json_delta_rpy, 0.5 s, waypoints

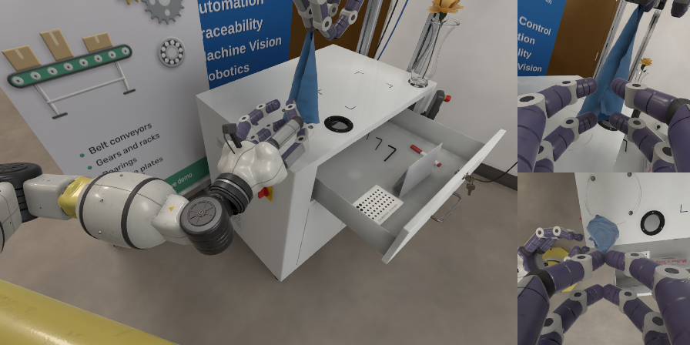R 782 68 1214, 0 0 -100, 77 -63 0, 0, tips 29 -9 235, 29 14 235, -29 8 236, -29 -11 235. L 720 124 1012, 97 -20 12, -23 -91 34, 18, tips 29 22 235, 29 -22 235, -29 -22 234, -29 22 235. Camera 149 23 1397, 67 20 -71, 29 -96 0

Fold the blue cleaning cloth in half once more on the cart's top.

{"right": {"position": {"x": 0.0, "y": 0.0, "z": 0.1}, "thumb": {"thumb_x": 0.1, "thumb_y": 16.8, "thumb_z": -7.8}, "index": {"index_x": 0.0, "index_y": -23.6, "index_z": -10.8}, "middle": {"middle_x": 0.0, "middle_y": -22.7, "middle_z": -11.0}, "ring": {"ring_x": 0.0, "ring_y": 22.5, "ring_z": -10.6}}, "left": {"position": {"x": -0.2, "y": 0.1, "z": 0.1}, "thumb": {"thumb_x": 0.0, "thumb_y": 0.1, "thumb_z": 0.1}, "index": {"index_x": 0.0, "index_y": -0.8, "index_z": -0.1}, "middle": {"middle_x": 0.0, "middle_y": 0.6, "middle_z": 0.4}, "ring": {"ring_x": 0.0, "ring_y": 0.7, "ring_z": -0.1}}}
